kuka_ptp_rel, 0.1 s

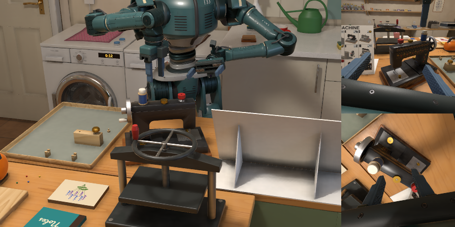R joints 99 49 -86 83 -85 102 -1, 519 -298 291, 0 0 -100, -59 81 0, 56. L joints 65 27 -102 127 -31 -63 -99, 414 -74 229, 76 -64 -6, -64 -74 -21, 110. Torso joints 486. Base. Camera 2088 -742 888, -87 27 -42, 31 95 -3

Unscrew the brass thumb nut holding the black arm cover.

R: PTP_REL {A1 -0.06, A2 -0.88, A3 -0.07, A4 -1.31, A5 -0.25, A6 -0.19, A7 3.69}
L: PTP_REL {A1 -0.03, A2 0.00, A3 -0.02, A4 -0.04, A5 -0.06, A6 0.03, A7 0.03}
